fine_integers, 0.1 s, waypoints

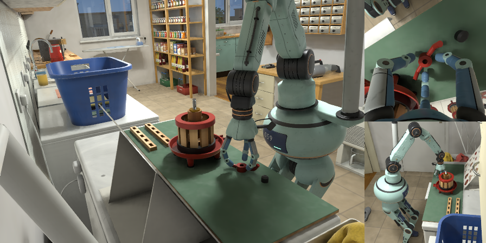R 364 215 41, 0 0 -100, 78 63 0, 48, tips 0 -32 147, 28 16 147, -28 16 147. Base. Camera 809 881 473, -33 -88 -34, -93 37 -6
36421,21464,4082,-13579,-28309,-15,4849,0,-3215,14665,2793,1612,14673,-2797,1622,14678,0,0,0

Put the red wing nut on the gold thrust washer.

36456,21506,2681,-13724,-28276,-20,4853,0,-3221,14663,2728,1600,14665,-2807,1651,14706,-6,-12,1
